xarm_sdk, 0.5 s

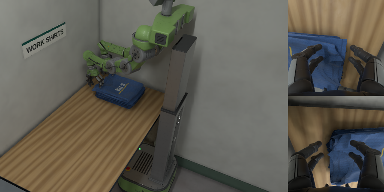R 535 -218 899, -24 0 -97, -97 0 24, 72, tips 19 -44 146, 18 44 147, -18 44 147, -18 -44 146. L 534 -13 899, -23 0 -97, 97 0 -23, 72, tips 19 44 146, 18 -44 147, -18 -44 147, -18 44 146. Base. Camera -456 1583 2195, 27 -76 -59, -91 -40 9
right.set_servo_cartesian([534.6, -217.7, 898.5, 166.4, 0.3, -89.8])
right.set_gripper_position(489)
right.move_thumb(18.5, -44.2, 146.4)
right.move_index(18.4, 44.3, 146.7)
right.move_middle(-18.4, 43.8, 146.6)
right.move_ring(-18.4, -44.0, 146.4)
left.set_servo_cartesian([533.8, -12.8, 898.6, -166.6, 0.2, 89.9])
left.set_gripper_position(485)
left.move_thumb(18.5, 44.3, 146.4)
left.move_index(18.4, -43.7, 146.7)
left.move_middle(-18.4, -43.9, 146.6)
left.move_ring(-18.4, 44.3, 146.5)
base.move(0.0, 0.0, 0.0)

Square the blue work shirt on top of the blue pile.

right.set_servo_cartesian([540.3, -217.5, 900.8, 168.2, 0.1, -89.9])
right.set_gripper_position(488)
right.move_thumb(18.5, -44.4, 146.4)
right.move_index(18.4, 44.1, 146.2)
right.move_middle(-18.4, 43.9, 146.3)
right.move_ring(-18.4, -44.3, 146.4)
left.set_servo_cartesian([540.2, -13.2, 900.6, -168.3, 0.3, 89.9])
left.set_gripper_position(490)
left.move_thumb(18.5, 44.8, 146.2)
left.move_index(18.4, -43.8, 146.4)
left.move_middle(-18.4, -44.1, 146.5)
left.move_ring(-18.4, 43.8, 146.4)
base.move(0.2, 0.0, 0.0)
